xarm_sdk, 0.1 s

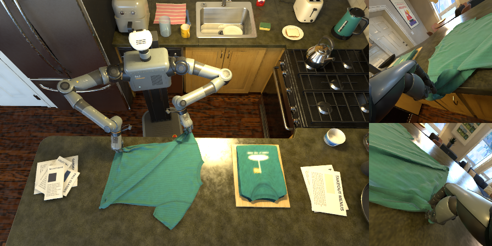R 484 -254 19, 0 0 -100, 97 -26 0, 0, tips 16 37 124, 24 52 124, 6 50 126, -14 43 56. L 425 199 57, 17 0 -99, -89 -42 -16, 0, tips 11 -48 120, 22 -35 118, 6 -64 127, -13 -48 119. Base. Camera 1079 116 1459, -45 5 -89, 14 99 -1
right.set_servo_cartesian([483.6, -254.4, 19.2, -179.8, 0.0, 75.1])
right.set_gripper_position(0)
right.move_thumb(16.0, 37.1, 123.8)
right.move_index(23.9, 52.0, 124.4)
right.move_middle(5.6, 49.9, 125.7)
right.move_ring(-13.6, 43.0, 56.2)
left.set_servo_cartesian([424.9, 198.6, 56.6, -171.0, -4.2, -65.6])
left.set_gripper_position(0)
left.move_thumb(11.4, -48.3, 119.6)
left.move_index(22.5, -34.9, 118.0)
left.move_middle(5.6, -63.8, 126.8)
left.move_ring(-12.7, -48.2, 118.5)
base.move(0.0, 0.0, 0.0)

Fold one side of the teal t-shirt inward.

right.set_servo_cartesian([479.0, -257.9, 29.1, -179.8, 0.0, 73.6])
right.move_thumb(22.5, 77.8, 101.2)
right.move_index(22.0, 32.3, 114.6)
right.move_middle(5.6, 27.8, 111.5)
right.move_ring(-13.4, 42.4, 56.4)
left.set_servo_cartesian([424.8, 198.6, 56.5, -171.0, -4.2, -65.6])
left.move_thumb(21.5, -76.9, 102.3)
left.move_index(21.7, -25.2, 111.9)
left.move_middle(5.6, -44.8, 118.3)
left.move_ring(-13.0, -48.0, 118.4)
base.move(0.1, 0.0, 0.0)
